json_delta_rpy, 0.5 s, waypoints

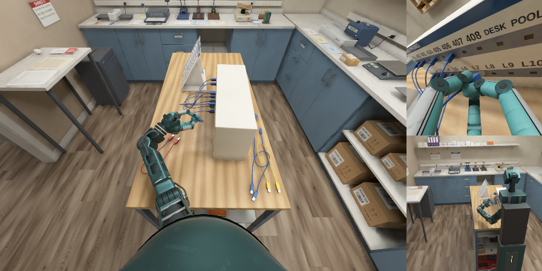R 637 33 150, 45 -86 -23, -54 -5 -84, 9, tips 0 -12 155, -9 -5 134, -13 8 153. Base. Head 0 50. Camera 107 0 667, 64 0 -77, 0 -100 0

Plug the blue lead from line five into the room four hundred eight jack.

{"arm": {"position": {"x": 4.8, "y": -32.4, "z": 6.1}, "rotation": {"roll": -15.8, "pitch": -2.3, "yaw": 10.2}, "grip": 0.00, "thumb": {"thumb_x": 0.0, "thumb_y": 10.7, "thumb_z": -4.6}, "index": {"index_x": -0.3, "index_y": 0.0, "index_z": -0.2}, "middle": {"middle_x": 16.4, "middle_y": -9.1, "middle_z": -9.5}}}
